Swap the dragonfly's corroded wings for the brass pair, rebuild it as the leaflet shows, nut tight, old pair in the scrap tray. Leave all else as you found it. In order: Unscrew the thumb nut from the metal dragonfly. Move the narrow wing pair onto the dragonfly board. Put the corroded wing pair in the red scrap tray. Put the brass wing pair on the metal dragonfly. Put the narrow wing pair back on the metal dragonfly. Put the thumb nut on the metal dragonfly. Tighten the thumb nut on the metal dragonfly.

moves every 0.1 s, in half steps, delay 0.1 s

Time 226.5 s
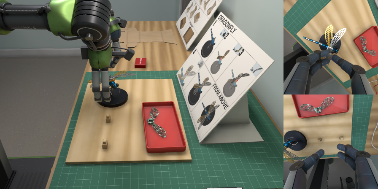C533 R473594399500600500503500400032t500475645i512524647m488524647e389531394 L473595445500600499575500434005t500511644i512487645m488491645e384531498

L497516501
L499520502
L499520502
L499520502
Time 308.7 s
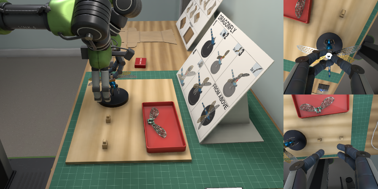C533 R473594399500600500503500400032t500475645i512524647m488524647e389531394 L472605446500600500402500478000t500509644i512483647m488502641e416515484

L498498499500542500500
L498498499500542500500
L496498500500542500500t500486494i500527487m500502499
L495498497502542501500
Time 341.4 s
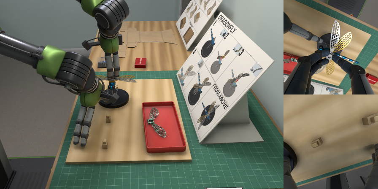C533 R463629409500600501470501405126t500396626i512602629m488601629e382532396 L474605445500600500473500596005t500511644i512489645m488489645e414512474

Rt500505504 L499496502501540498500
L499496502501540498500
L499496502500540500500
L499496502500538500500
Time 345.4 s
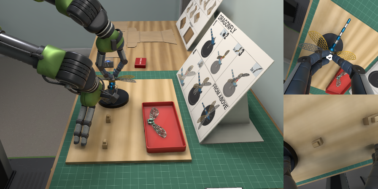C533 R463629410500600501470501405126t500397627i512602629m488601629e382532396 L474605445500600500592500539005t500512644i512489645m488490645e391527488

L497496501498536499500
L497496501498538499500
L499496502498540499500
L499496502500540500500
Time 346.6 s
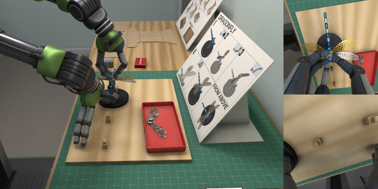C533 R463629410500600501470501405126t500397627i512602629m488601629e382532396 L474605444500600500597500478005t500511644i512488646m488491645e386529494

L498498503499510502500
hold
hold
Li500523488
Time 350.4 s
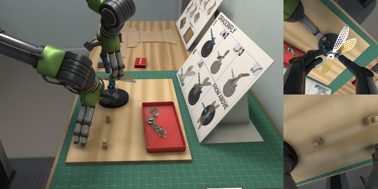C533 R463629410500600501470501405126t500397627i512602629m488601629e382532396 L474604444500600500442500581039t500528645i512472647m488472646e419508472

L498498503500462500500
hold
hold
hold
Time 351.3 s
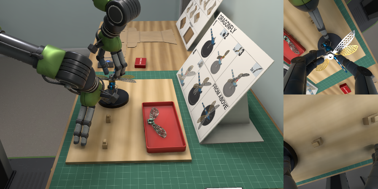C533 R463629410500600501470501405126t500396626i512602629m488601629e382532396 L474604445500600500425500566031t500524645i512477647m488476646e423506472

Rt500506505 Lt500497499m500502499
Lt500488496i500509497m500509497
Rt500507506 Lt500498500i500502500m500502500
Rt500507506 Lt500492498i500507498m500507499
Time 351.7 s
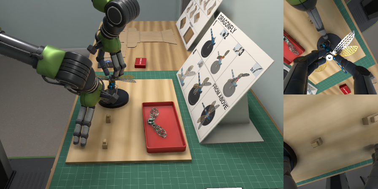C533 R463629409500600501470501405126t500396626i512602629m488601629e382532396 L473605445500600500425500566016t500516643i512483645m488483645e422506473

Rt500507506 Lt500505503i500497502m500497502
Lt500504502i500497501
Rt500508506
L498498503
hold
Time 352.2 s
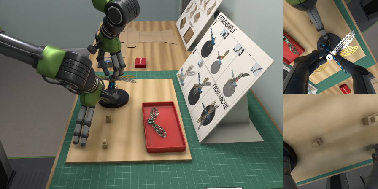C533 R463629410500600501470501405126t500396626i512602629m488601629e382532396 L473605445500600500425500566021t500519645i512482646m488482647e422506473

hold
hold
Rt500505504
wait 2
Rt500505504 L498498499
hold
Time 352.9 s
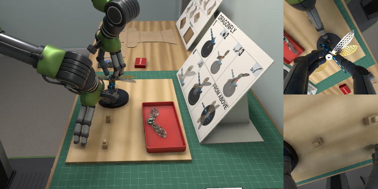C533 R463629410500600501470501405126t500398627i512602629m488601629e382532396 L473605445500600500425500566022t500520646i512481647m488481647e422507473

Rt500505504 L499498497
hold
hold
hold
hold
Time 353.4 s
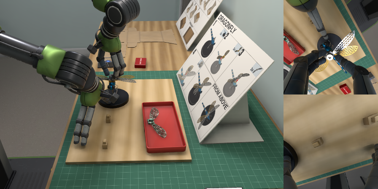C533 R463629410500600501470501405126t500397627i512602629m488601629e382532396 L473605445500600500425500566022t500520646i512481647m488481647e422506472

Rt500505504 Lt500495500i500505500m500505500
hold
Rt500504504 Lt500495500i500505500m500505500
Lt500495500i500505500m500505500
Lt500495500i500505500m500506500
Rt500506505 Lt500495498i500503499m500504498
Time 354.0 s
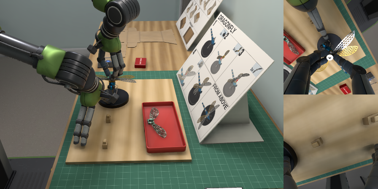C533 R463629409500600501470501405126t500396626i512602629m488601629e382532396 L473605445500600500425500566012t500515646i512486647m488486647e422506472

Lt500486493i500509496m500511495
Rt500507506 Lt500479489i500514493m500516492
Rt500507506 Lt500482490i500513494m500515493
Rt500507506 L499498502t500484492i500512495m500515494
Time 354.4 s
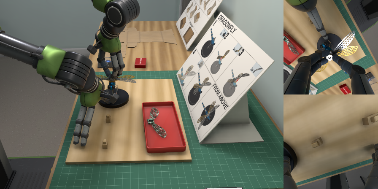C533 R463629410500600501470501405126t500396626i512602629m488601629e382532396 L473605445500600500425500566007t500512645i512489646m488487646e422506473

L499498502500504500500t500483492i500513495
Rt500508506 L498498503500512500500t500482491i500514494m500516493
L498498503500520500500t500481491m500517493
L498498503500526500500
L498498503500528500500t500480490i500516493m500518492
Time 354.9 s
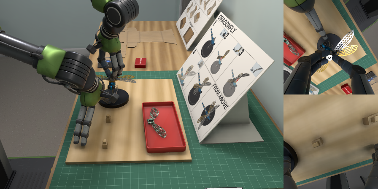C533 R463629410500600501470501405126t500397627i512602629m488601629e382532396 L473605445500600500429500570007t500512644i512489646m488487646e421507473

L498498503500530500500t500478489i500518492m500520491
L498498503500532500500t500476486i500520490m500521489
Rt500505504 L499498502502534501500t500475485i500521489m500522489
L499498502502534501500t500475486i500522489
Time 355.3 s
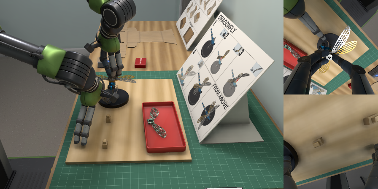C533 R463629410500600501470501405126t500398628i512602629m488601629e382532396 L473605445501600499441501581007t500512644i512488646m488488646e419509473

L499498502502536501500m500520490
Rt500505504 L497498501500534500500i500524488
L497500501500534500500
Rt500505504 L497500501501532498500
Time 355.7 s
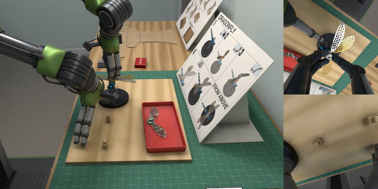C533 R463629410500600501470501405126t500398627i512602629m488601629e382532396 L473605445500600500459500591005t500511644i512487646m488490646e416511473

L497500501501532498500
L496500502503530499500i500526487m500517491
Rt500504503 L496500502502528501500m500515493
L499500502500522500500
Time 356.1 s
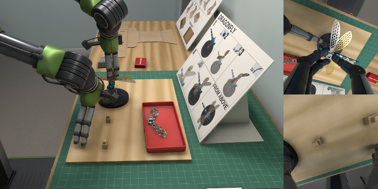C533 R463629410500600501470501405126t500398627i512602629m488601629e382532396 L474605445500600500475500597004t500510644i512486647m488493645e413513474

L499500502500514500500
L496500502i500528486m500513493
hold
Rt500503503
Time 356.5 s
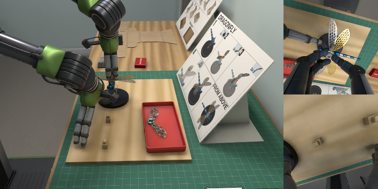C533 R463629410500600501470501405126t500398627i512602629m488601629e382532396 L474605445500600500485500599004t500510643i512485647m488494645e412514474

hold
Lt500483492i500522490m500509496
Lt500494498i500508498m500503499
Lt500501500i500499500m500499500
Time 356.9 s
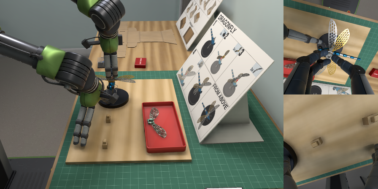C533 R463629409500600501470501405126t500395625i512602629m488601629e382532396 L474605445500600500485500599004t500511644i512485647m488494645e412514474

Rt500506505 Lt500502500i500498500m500498500
Lt500503500i500497500m500497500
Lt500503500i500497500m500496500
Rt500506505 Lt500506501i500497500m500490501
Li500498499m500488501
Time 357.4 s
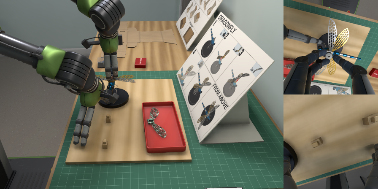C533 R463629410500600501470501405126t500397626i512602629m488601629e382532396 L474605445500600500485500599012t500514644i512481647m488491645e412514474

Lt500504501i500500499m500487502
Rt500506505
Lt500502501i500501500m500499501
Lm500502500
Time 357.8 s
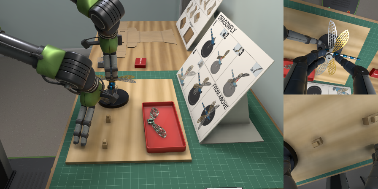C533 R463629410500600501470501405126t500397626i512602629m488601629e382532396 L473605445500600500485500599024t500519645i512480647m488477647e411514474

Lt500501500m500503500
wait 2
Lt500495500i500505500m500505500
Lm500505500
L499500502i500505500m500506500
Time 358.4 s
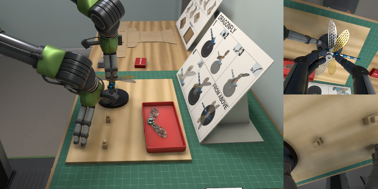C533 R463629410500600501470501405126t500397626i512602629m488601629e382532396 L473605445500600500485500599019t500518645i512483647m488482647e412514474

Lt500495500i500505500m500501500
Lt500495500i500505500
L499500502t500498499i500502499m500504498
Lt500490495i500509496m500512496
Rt500507505 Lt500482490i500516492m500518492
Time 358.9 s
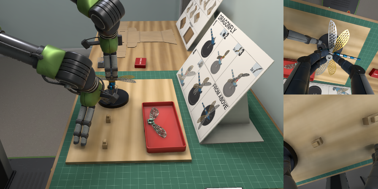C533 R463629410500600501470501405126t500397626i512602629m488601629e382532396 L473605445500600500485500599011t500513645i512487647m488484647e412514474

Lm500518493
Li500516493m500519493
Lt500480490i500519492m500521491
Rt500505504 Lt500478488i500521490m500524490
Rt500504503 L499500502502504501500t500476486i500523488m500526488
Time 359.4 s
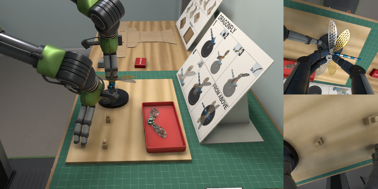C533 R463629410501600501470501405126t500399628i512602629m488601629e382532396 L473605445500600499485501599009t500512644i512487647m488484647e412514474

L499500502502510501500
Rt500504503 L499500502503518499500
L498500503503524499500t500478488i500521489m500524489
L498500503503528499500t500477487i500522489
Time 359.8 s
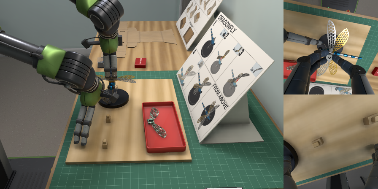C533 R463629410500600501470501405126t500398627i512602629m488601629e382531396 L474605445500600499492501600009t500511644i512487647m488485647e411515475

Rt500503503 L498498503502530501500t500476486i500524488m500524488
L498498503502530501500
L499498502502532501500t500477487
L499498502503532499500
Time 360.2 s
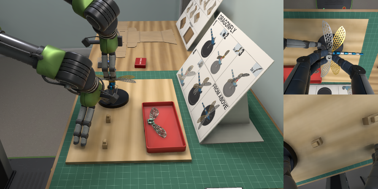C533 R463629409500600501470501405126t500396625i512602629m488601629e382532396 L474605445500600499508501600009t500511644i512486647m488486647e408517476

L498498503503534499500
L496498502503534499500
Rt500507506 L496498502502534501500i500526486m500523489
L497498501500532500500i500518491m500525488
